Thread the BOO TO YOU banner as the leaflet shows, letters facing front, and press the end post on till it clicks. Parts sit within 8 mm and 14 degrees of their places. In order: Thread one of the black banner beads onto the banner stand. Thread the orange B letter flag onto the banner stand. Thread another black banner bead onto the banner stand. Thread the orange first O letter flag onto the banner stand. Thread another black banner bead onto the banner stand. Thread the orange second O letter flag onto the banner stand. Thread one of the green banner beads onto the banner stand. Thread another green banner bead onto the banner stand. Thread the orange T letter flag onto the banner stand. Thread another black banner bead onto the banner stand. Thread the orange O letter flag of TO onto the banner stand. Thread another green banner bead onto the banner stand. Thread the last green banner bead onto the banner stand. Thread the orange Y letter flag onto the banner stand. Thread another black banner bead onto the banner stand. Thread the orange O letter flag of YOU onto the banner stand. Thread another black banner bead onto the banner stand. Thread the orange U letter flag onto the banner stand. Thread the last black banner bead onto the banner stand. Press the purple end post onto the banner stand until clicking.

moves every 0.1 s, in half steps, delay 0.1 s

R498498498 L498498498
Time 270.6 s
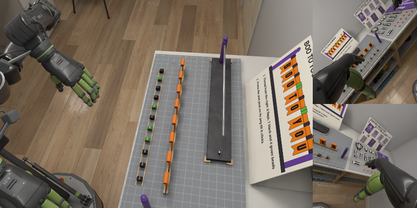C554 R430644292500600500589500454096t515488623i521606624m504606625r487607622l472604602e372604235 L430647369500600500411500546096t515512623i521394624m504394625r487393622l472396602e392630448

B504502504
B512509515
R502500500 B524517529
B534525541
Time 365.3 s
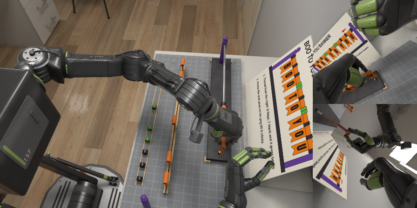C554 R557649315591488541458473587006t515536624i521558625m504558625r487558622l472560609e450662266 L540675341500600500401500515002t515466624i516443626m507455563r489458556l478459551e472653403

hold
hold
hold
hold
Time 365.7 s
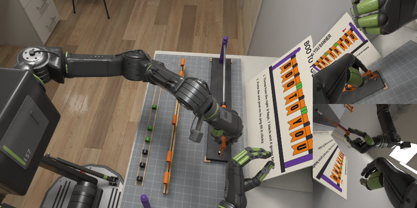C554 R557649315591488541458473587006t515536624i521558625m504558625r487558622l472560609e450662266 L540675341500600500401500515003t515466624i516443626m507455563r489458556l478458551e472654403

L498498502
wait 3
L496498502
L496498504
L498498506
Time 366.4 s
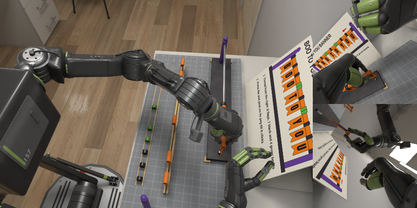C554 R557649315591488541458473587006t515536624i521558625m504558625r487558622l472560609e450662266 L540675342500600500401500515003t515466624i516443626m507455563r489458556l478458551e472654404

L498498506
L498498506
L498496506
L500496508
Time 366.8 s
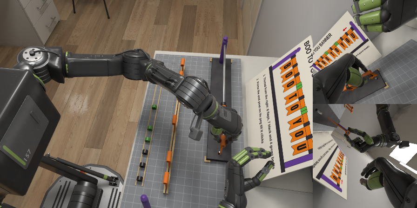C554 R557649315591488541458473587006t515536624i521558625m504558625r487558622l472560609e450662266 L540675343500600500401500515003t515466624i516443626m507455563r489458556l478458551e472654405

L500498508
L500498510
L499498514
L499496520
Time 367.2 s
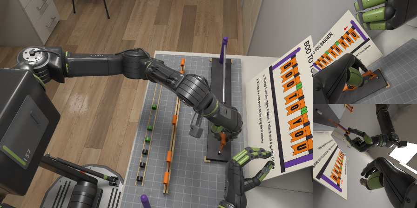C554 R557649315591488541458473587006t515536624i521558625m504558625r487558622l472560609e450662266 L540675345500600500401500515003t516466624i516443626m507455563r489458556l478458551e472654406

L501496524
L503498528
L501498530
L501498528
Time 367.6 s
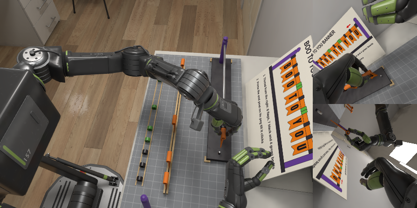C554 R557649315591488541458473587006t515536624i521558625m504558625r487558622l472560609e450662266 L541675350500600500401500515003t516467624i516443626m507455563r489458556l478458551e471655410

L501498520
L499498514
L500498510
L500498508
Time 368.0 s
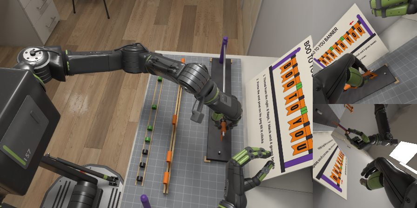C554 R557649315591488541458473587006t515536624i521558625m504558625r487558622l472560609e450662266 L542675355500600500401500515003t516467624i516443626m507455563r489458556l478458551e470655413

L498498508
hold
hold
hold
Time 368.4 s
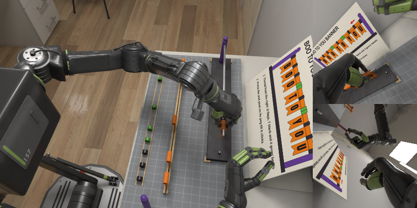C554 R557649315591488541458473587006t515536624i521558625m504558625r487558622l472560609e450662266 L542675357500600500401500515003t516467624i516443626m507455563r489458556l478458551e470655414

hold
Lt501494498i501506498
Lt501500500i500501500
Lt500502500i500498500
Lt500504500i500496500
Lt499510499i499488499m500500502r500501502l500501501
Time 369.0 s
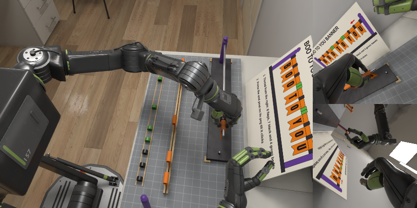C554 R557649315591488541458473587006t515536625i521558625m504558625r487558622l472560609e450662266 L542675357500600500401500515005t516468625i516441626m507455563r489458556l478458551e470655414

Lt500509500m500499504r501503503l501502505
Lt500504500i499493500m500500505r500501506l500501503
Lm500500506r500501504l501501505
L498494500m500501505l501501504
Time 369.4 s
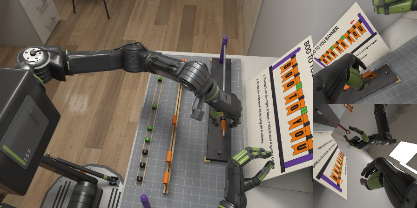C554 R557649315591488541458473587006t515536624i521558625m504558625r487558622l472560609e450662266 L542675357500600500401500515020t515477624i515430625m507455567r490460560l478460555e470655414

L498488500i500501500m500500503r500500502
L498480498m500500502r500500502
L498472498r500500502l500500501
L492464502r500500502
